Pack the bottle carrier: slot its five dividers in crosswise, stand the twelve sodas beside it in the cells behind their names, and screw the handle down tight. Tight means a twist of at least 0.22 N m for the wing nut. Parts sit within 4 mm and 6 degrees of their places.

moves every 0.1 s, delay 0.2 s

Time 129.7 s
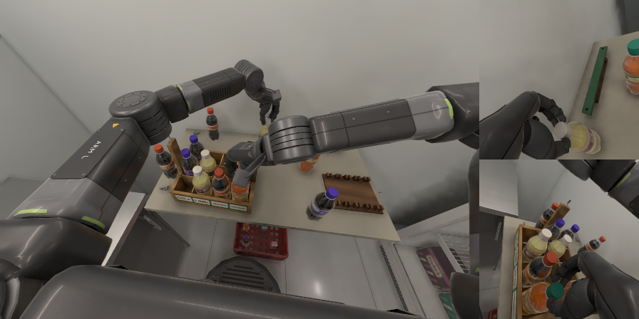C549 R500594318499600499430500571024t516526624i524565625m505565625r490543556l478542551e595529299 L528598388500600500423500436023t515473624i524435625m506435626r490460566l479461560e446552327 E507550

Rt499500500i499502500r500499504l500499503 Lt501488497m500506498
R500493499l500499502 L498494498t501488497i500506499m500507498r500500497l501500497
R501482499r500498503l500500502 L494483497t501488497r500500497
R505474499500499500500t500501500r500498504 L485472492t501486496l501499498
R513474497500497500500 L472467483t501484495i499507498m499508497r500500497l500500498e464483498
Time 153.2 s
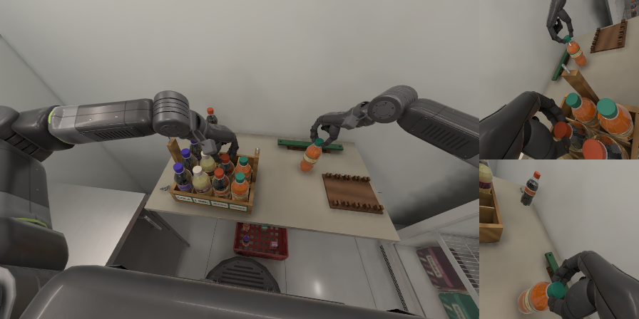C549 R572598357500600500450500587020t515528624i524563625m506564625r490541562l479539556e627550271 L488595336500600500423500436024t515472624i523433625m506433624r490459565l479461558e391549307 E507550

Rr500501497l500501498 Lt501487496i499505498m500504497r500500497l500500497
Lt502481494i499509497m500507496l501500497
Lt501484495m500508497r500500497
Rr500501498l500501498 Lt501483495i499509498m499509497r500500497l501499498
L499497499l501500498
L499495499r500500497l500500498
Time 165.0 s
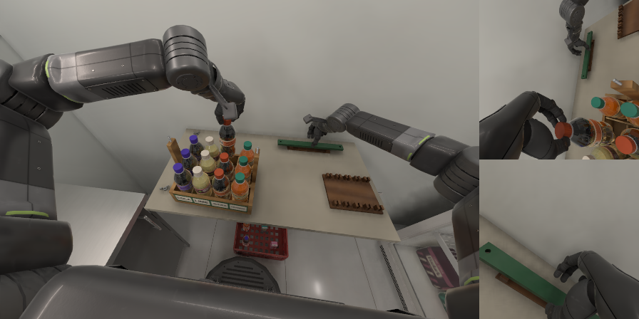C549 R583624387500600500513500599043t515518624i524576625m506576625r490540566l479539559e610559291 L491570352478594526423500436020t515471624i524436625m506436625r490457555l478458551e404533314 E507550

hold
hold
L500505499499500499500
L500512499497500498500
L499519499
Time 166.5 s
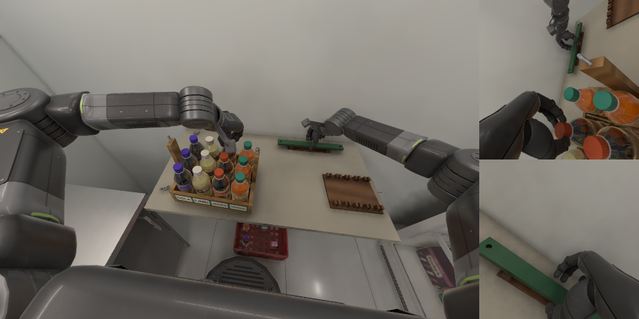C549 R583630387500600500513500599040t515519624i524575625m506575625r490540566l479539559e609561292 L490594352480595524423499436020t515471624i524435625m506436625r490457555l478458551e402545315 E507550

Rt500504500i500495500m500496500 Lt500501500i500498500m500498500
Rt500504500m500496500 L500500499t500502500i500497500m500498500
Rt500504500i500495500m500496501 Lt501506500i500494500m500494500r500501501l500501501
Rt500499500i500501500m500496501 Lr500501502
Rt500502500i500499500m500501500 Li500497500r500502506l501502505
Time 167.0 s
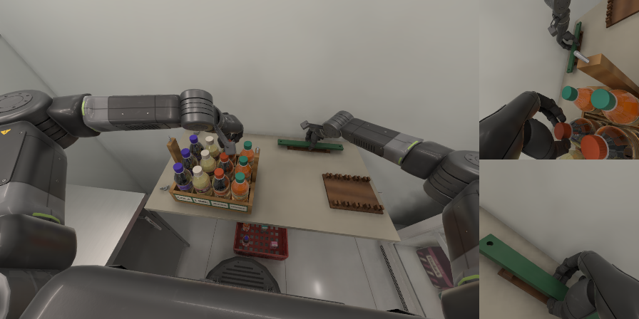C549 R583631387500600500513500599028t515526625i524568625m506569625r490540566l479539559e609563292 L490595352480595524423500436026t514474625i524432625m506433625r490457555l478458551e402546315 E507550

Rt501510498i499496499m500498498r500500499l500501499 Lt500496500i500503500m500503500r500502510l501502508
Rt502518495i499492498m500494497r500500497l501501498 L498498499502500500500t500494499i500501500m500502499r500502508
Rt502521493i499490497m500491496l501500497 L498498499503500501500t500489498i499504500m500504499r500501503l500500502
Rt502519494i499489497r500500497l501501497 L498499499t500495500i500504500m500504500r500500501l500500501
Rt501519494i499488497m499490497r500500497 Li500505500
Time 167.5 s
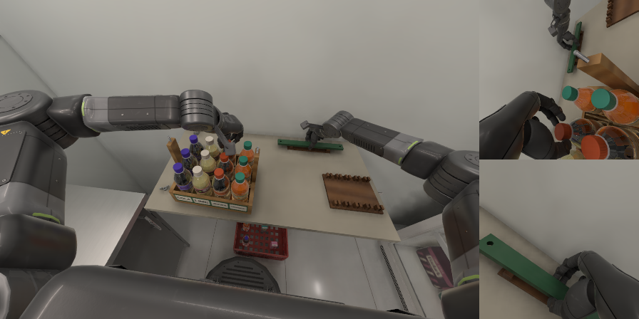C549 R583631387500600500513500599026t515527624i524568626m506568625r490540565l479539558e608563292 L490595352480595524423500436029t515475625i524431625m506431625r490460565l479461558e402546315 E507550

Rl500500498 Lt500504501i500505500m500499501
Rr500500497l500500498 Li500505500
Ri498489497l500500498 Lt500492498i500502499m500503499
Lt501483496i499503499m500507498r500500497l501500497
Rr500501497l500501498 L500497499t501487497i499501499m500506498
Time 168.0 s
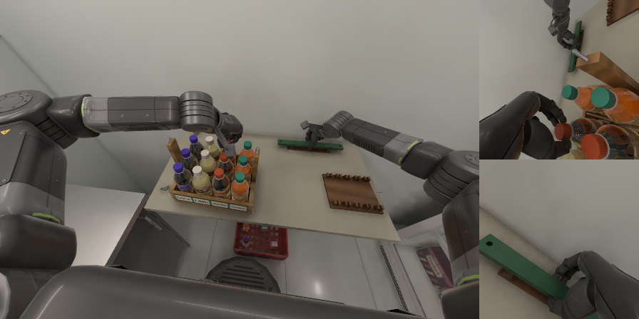C549 R583631387500600500513500599024t515528624i524567625m506568625r490540561l479540554e608563292 L490595353479594526423500436025t515474625i524435626m506433626r490460566l478461559e402546315 E507550

L500495499i499505499r500500497
Lt501489497i499507498m500506498r500500497l501499498
Lt500488497i499508498l501499498
Rt502519494r500501499l500501499 Lt500485495i499509497m500507497r500500497l500500498
Lt501483495m499508497r500500497l500500498
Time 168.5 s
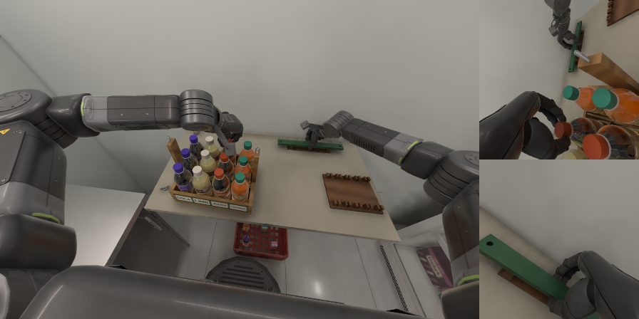C549 R583631387500600500513500599024t515528624i524567625m506568625r490541557l478541552e608563292 L490594353479594526423500436021t516470624i524434626m506435625r490460562l479460555e402545314 E507550

Lt501481494i499510497m499509497l500500498
Lr500499497l500499498
Ll500499498
Lt502482494
hold
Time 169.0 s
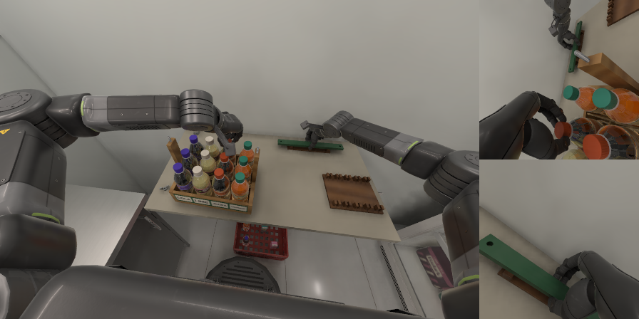C549 R583631387500600500513500599025t515528624i524567625m506568625r490542556l478542551e609563292 L490594352479594526423500436020t515470624i524435625m506435625r490459558l479459552e402545314 E507550

Lr499499499l500499499
hold
L501499499
L503500499499500499500t501484495i498508498m500507497r500499500
L503501498498500499500t501493498i499503499m500503499
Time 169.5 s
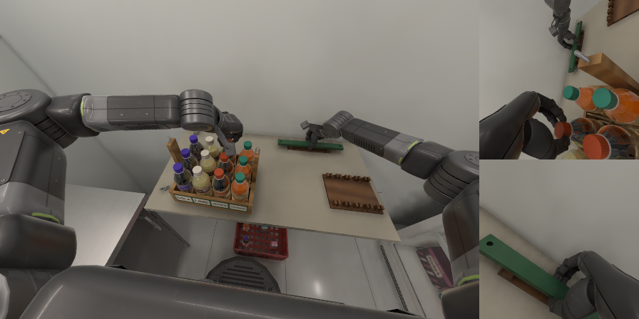C549 R583631387500600500513500599025t515528624i524567625m506568625r490542556l478542551e609563292 L490594352479594526423500436020t515470624i524435625m506435625r490458556l478458551e402545314 E507550

L501501498t500501500i500499500m500499500r500501500
Lt500501500m500499500r500501500
Lt500502500i500498500m500498500
Lt500502500i500498500m500498500
Lt500505500i500496500m500495500r500500501l500500501
Lt500505500r500501504l500502504
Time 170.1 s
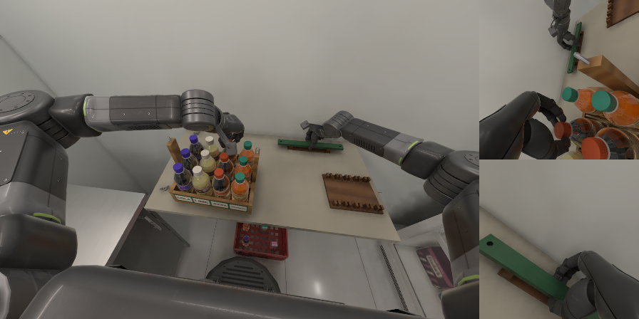C549 R583631387500600500513500599025t515528624i524567625m506568625r490542556l478542551e609563292 L491595352480595524423500436024t515472624i524433625m506433625r490459556l478458551e403546315 E507550

Lr500501503l500501503
Lr500501506l501502505
L499494499l500500503
L499482499499500499500l500500503
L495473500497500497500r500500502l500500502
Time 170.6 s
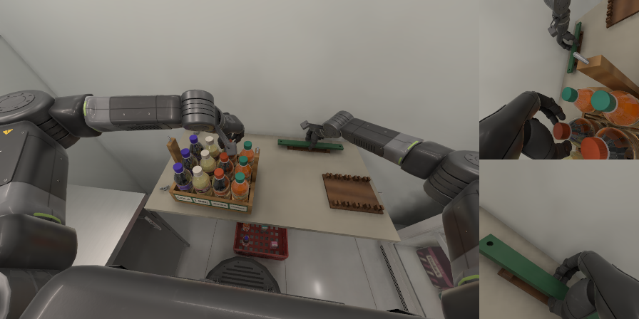C549 R583631387500600500513500599025t515528624i524567625m506568625r490542556l478542551e609563292 L491595352480595524423500436033t515477624i524429625m506429625r490460560l478460554e403546315 E507550

L487474502493499494500r500500502
L477483504490500492500r500500502
L468493507488500490500l501500501
L464500509488500489500r500500501
L467504508489500490500e476506479
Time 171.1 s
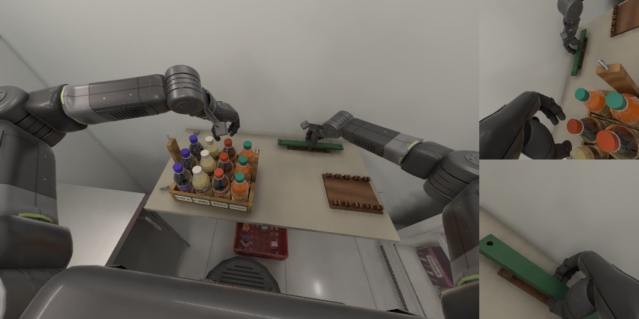C549 R582631387500600500513500599025t515528624i524567625m506568625r490542556l478542551e608563292 L486586353486598516423500436034t515478624i524429625m506428625r490460565l478460558e397543311 E507550

L476503505492500493500l500501501e485504486
L488501502
hold
L501500499
hold
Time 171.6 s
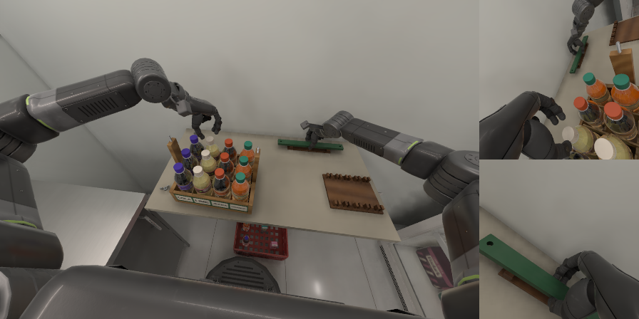C549 R583631387500600500513500599025t515528624i524567625m506568625r490542556l478542551e609563292 L474587356500600500423500436034t515478624i524429625m506428625r490460566l479461559e387547302 E507550

hold
hold
L500506499
L499514500t500497500i499503500m500503500
L499518499i499501500m500502500
L499516499t501492499i499504500m500504499r500499498l500500499
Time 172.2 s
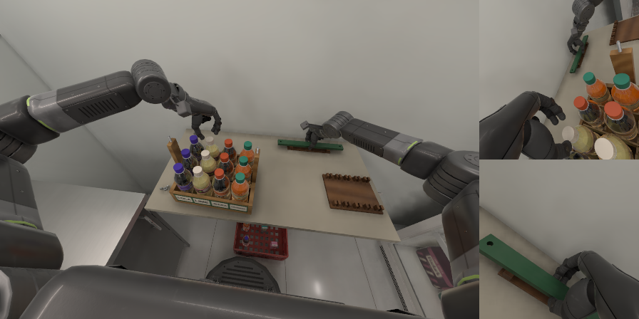C549 R583632387500600500513500599025t515528624i524567625m506568625r490542556l478542551e609563292 L474588356500600500423500436034t515478624i524429625m506428625r490460566l478461559e387547302 E507550

L499510499t500497500i500504500m500504500r500499500l501500500
L499506499t500497500i500505500m500505500
Lt500503500i500505500m500504500r500500501
Lt500502500i500499500m501505500
Lt500493499i500503499m500502499
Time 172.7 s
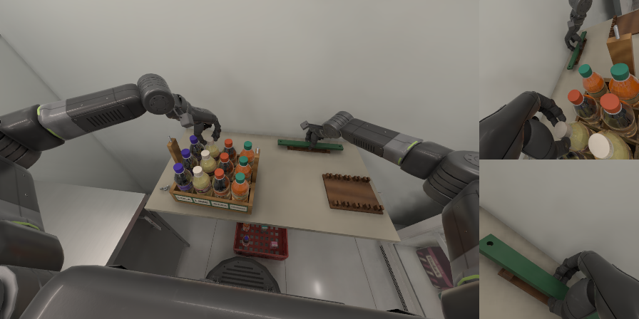C549 R583632387500600500513500599025t515528624i524567625m506567625r490542556l478542551e609563292 L474595356500600500423500436024t515472624i523433625m506433625r490459565l479461559e386550302 E507550

L499499500t501484496i499505498m500504498r500500497l500500498
L500498500t501484496i499507498
L501497499t501489497i499506498r500500497l501500497
L502496497t501489497i499507498m500505498r500500497l501500497
L503497496
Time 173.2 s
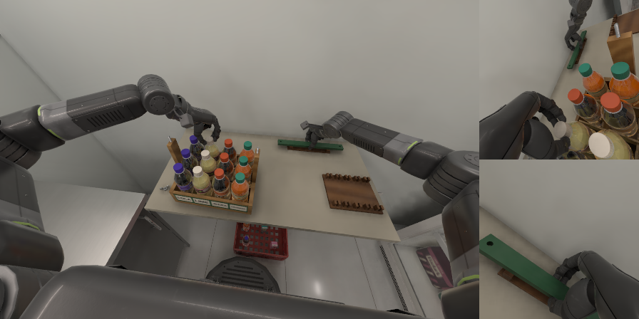C549 R583632387500600500513500599025t515528624i524567625m506567625r490542556l478542551e609563292 L473595357500600500423500436021t515471624i524435625m506435625r490460564l479461558e386550302 E507550

L503498497t502486496i499508498m500506497r500500497l500500498
L502499498t502484495i499509497m500507497r500500497l500500498
L501500498t501488497i499507498m500505498l500500498
L500500498t501491498i499505499m500504499
Lt500497500i500502500m500501500r500500501l500500501
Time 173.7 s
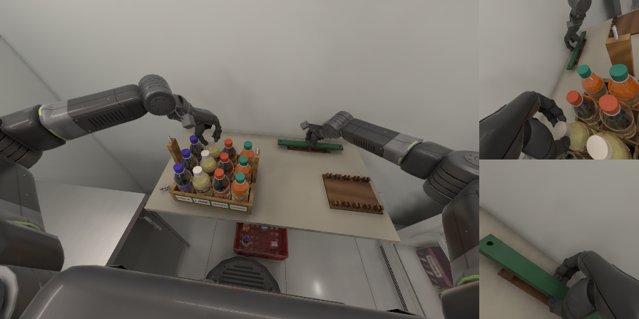C549 R583632387500600500513500599025t515528624i524567625m506568625r490542556l478542551e609563292 L474595356500600500423500436020t515471624i524435625m506436625r490460560l479461555e387550302 E507550

Lt500501500i500499500m500499500
Lt500501500i500499500m500499500
Lt500502500i500498500m500498500
Lt500502500i500498500m500498500
Lt500504500i500496500m500496500
Lt500503500
Rt502519495m500490496r499501499 Lr500500501l500500501
L500499499t500501500m500498500r500500503l500500502
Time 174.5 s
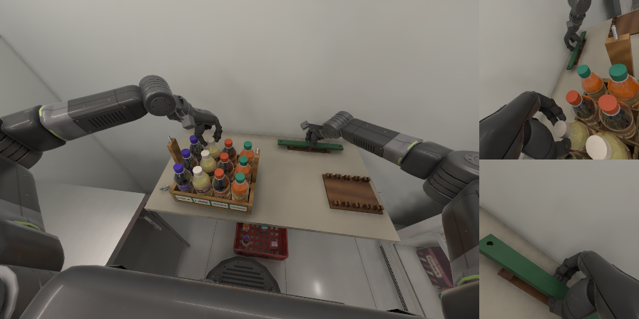C549 R583632387500600500513500599025t515528624i524567625m506567625r490542556l478542551e609563292 L474595356500600500423500436028t515474624i524431625m506432625r491460560l479461554e387550302 E507550

Lt500501500r500499503
Lr499499503l500500502
Lt500501500r500500502
Lt500501500i500499500r500500502l500500502
Lr500500502
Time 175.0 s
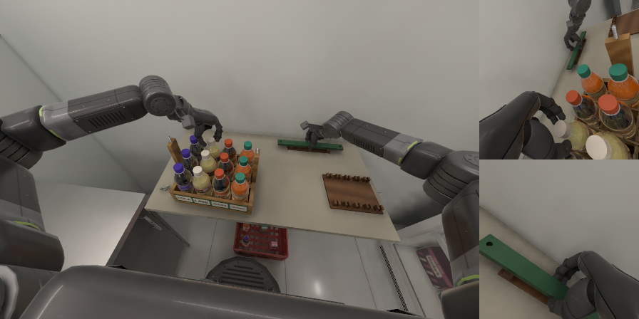C549 R583632387500600500513500599025t515527624i524567625m506567625r490543556l478542551e609563292 L474596356500600500423500436033t515477624i524429625m506429625r490459563l478461557e387550302 E507550

Ll501500502
R498493498 L500492499
R494482498 L500480499
R486473494 L493472502
R475469488 L482472509
R464469481e501483502 L469476517
R456467479500501500500 L458480524
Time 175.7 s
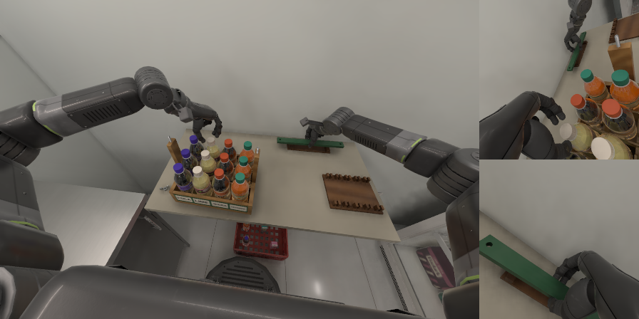C550 R580626387500600500513500599025t515527624i524567625m506567625r490543556l478542551e609561291 L473589356500600500423500436034t515477624i524428625m506429625r490459566l479461559e386548302 E507550

R454467477 L451486526
R453467477 L449493525e490499488
R453466476 L454498521
R453467475500501500500 L462500516
R453468475e483482513 L476500509
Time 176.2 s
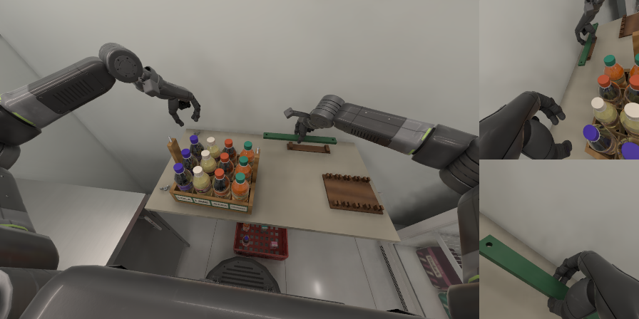C549 R560610377500600500514500599025t515527624i524567625m506567625r490543556l478542551e609553293 L454581368500600500423500436034t515477624i524428625m506429625r490459566l479461559e382547297 E507550

R452468474e480480514 L489500503
R452468475e476479515 L498499500
R454470477499501500500
R454469478
R452468477
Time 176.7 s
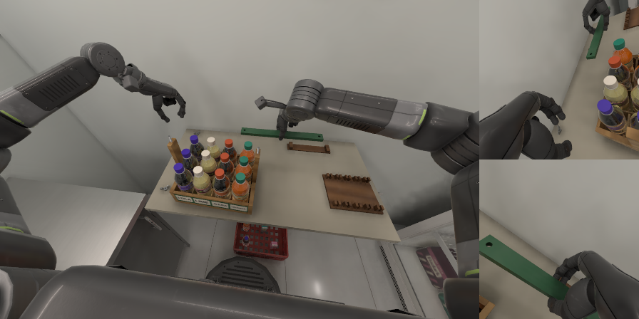C549 R536595365500600501515499599025t515527624i524567625m506567625r490543556l478542551e601544299 L442582372500600500423500436034t515477624i524428625m506429625r490459566l479461559e380547295 E507550

R452470477
R450472477
R450475476500501500500e458481511
R450476474e455481509
R450481473e453484507
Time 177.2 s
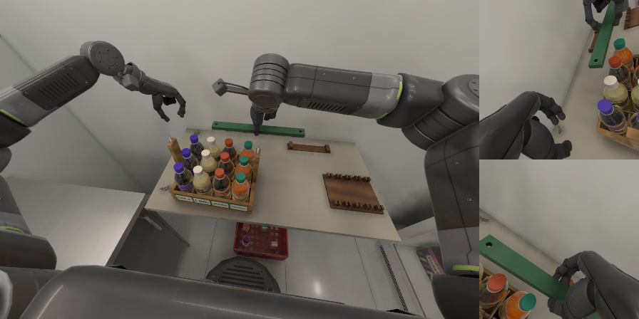C549 R511580354500600500516500599025t515527624i524567625m506567625r490543556l478542551e584535306 L442581373500600500423500436034t515477624i524428625m506429625r490459566l479461559e381547295 E507550

R449488474e452489505
R454496477e455487501
R464501480500501501500e463486498
R479502486e476491498
R492501493e488496499
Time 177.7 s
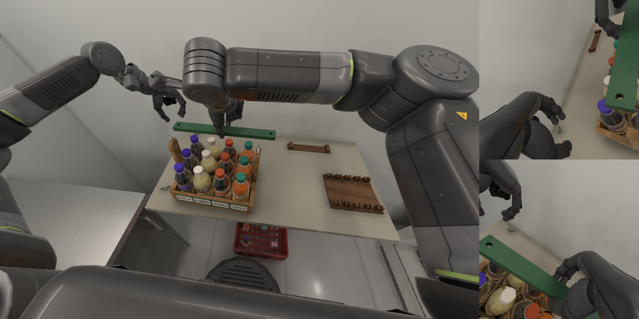C549 R486573342500600500517500599025t515527624i524567625m506567625r490543556l478542551e561527309 L443582373500600500423500436034t515477624i524428625m506429625r490459566l479461559e381547295 E507550

R500500498
hold
hold
hold
hold
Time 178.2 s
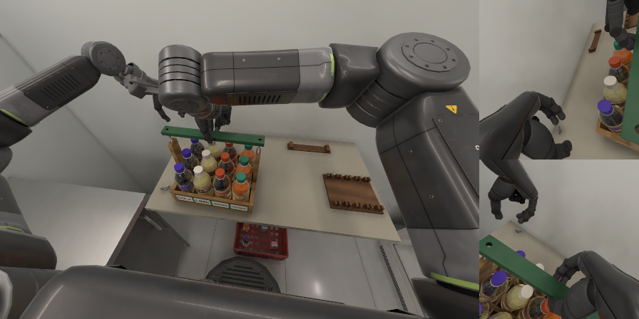C549 R480574339500600500518500598025t515527624i524567625m506567625r490543556l478542551e556525309 L443582373500600500423500436034t515477624i524428625m506429625r490459566l479461559e381547295 E507550

hold
R502499498
hold
hold
hold
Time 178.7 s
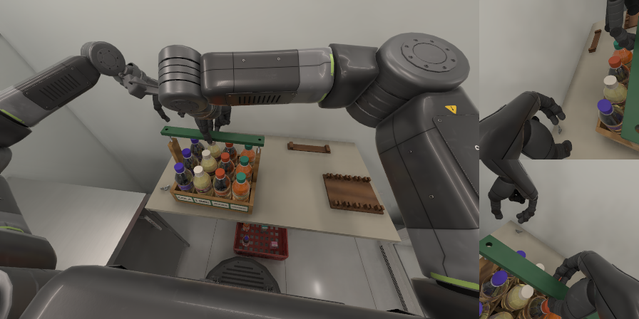C549 R480574339500600500518500598025t515527624i524567625m506567625r490543556l478542551e556525309 L443582373500600500423500436034t515477624i524428625m506429625r490459566l479461559e381547295 E507550

hold
R501502497
R501506497499501501500
R501505497
hold
hold
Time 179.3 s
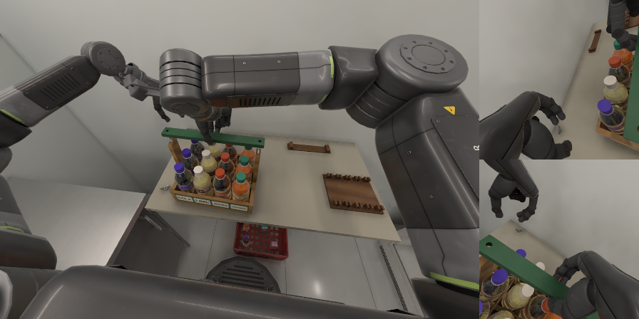C549 R480575338499600500519500598025t515527624i524567625m506567625r490543556l478542551e556526309 L443582373500600500423500436034t515477624i524428625m506429625r490459566l479461559e381547295 E507550

hold
Rt503520494
R500500498
R500503498
R500505497
R500505497
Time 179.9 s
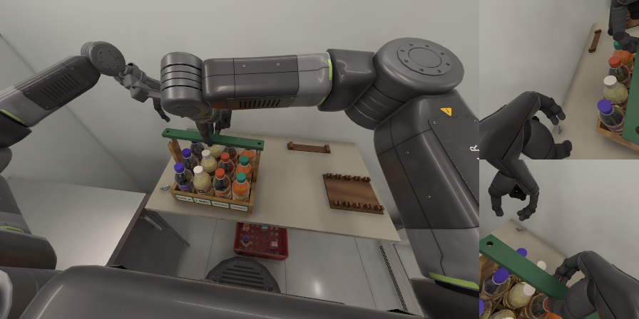C549 R480576338499600499519501598025t515527624i524567625m506567625r490543556l478542551e556526309 L443582373500600500423500436034t515477624i524428625m506429625r490459566l479461559e381547295 E507550

R501498499
hold
hold
R501499498
hold
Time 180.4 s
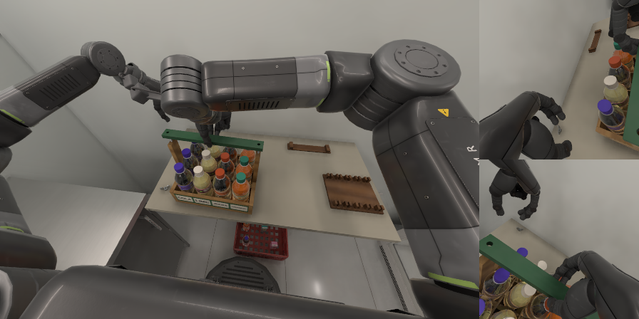C549 R480577338499600499519501598025t515527624i524567625m506567624r490543556l478542551e556527309 L443582373500600500423500436034t515477624i524428625m506429625r490459566l479461559e381547295 E507550

hold
R501496498
R501494498
hold
hold
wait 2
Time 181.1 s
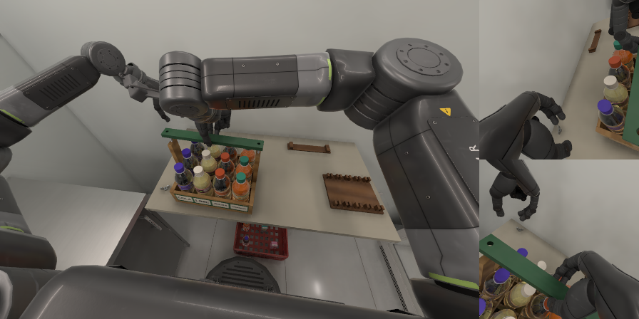C549 R480576338499600499519501598025t515527624i524567625m506567624r490543556l478542551e556526309 L443582373500600500423500436034t515477624i524428625m506429625r490459566l479461559e381547295 E507550

hold
hold
R502498499
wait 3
R501500498
R502501498500499500500t501520494m500491497
R502501499
R502501499501498500500
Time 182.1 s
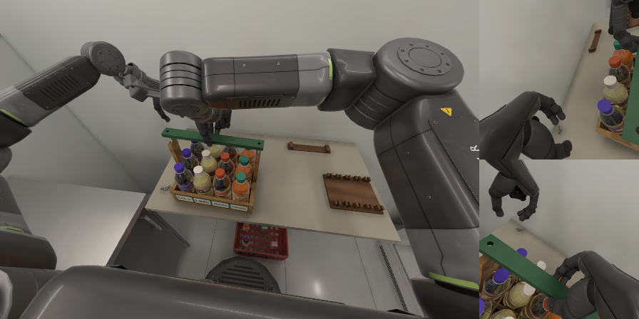C549 R480576338499600499519501598025t515527624i524567625m506567624r490543556l478542551e556526309 L443582373500600500423500436034t515477624i524428625m506429625r490459566l479461559e381547295 E507550

hold
hold
hold
R501498499499501501500
R500498499499502500500
R500498499
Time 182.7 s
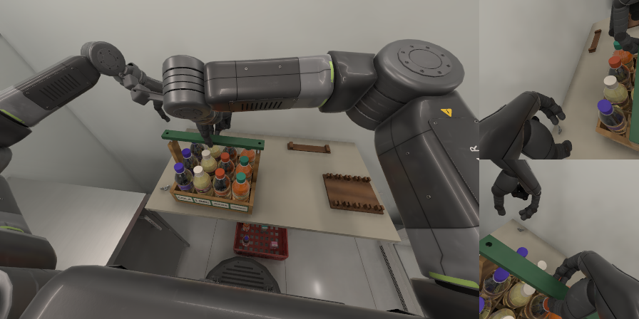C549 R480576338499600500517500599025t515527624i524567625m507567625r490543556l478542551e557527309 L443582373500600500423500436034t515477624i524428625m506429625r490459566l479461559e381547295 E507550

R500498499500501500500
hold
hold
R501498498
hold
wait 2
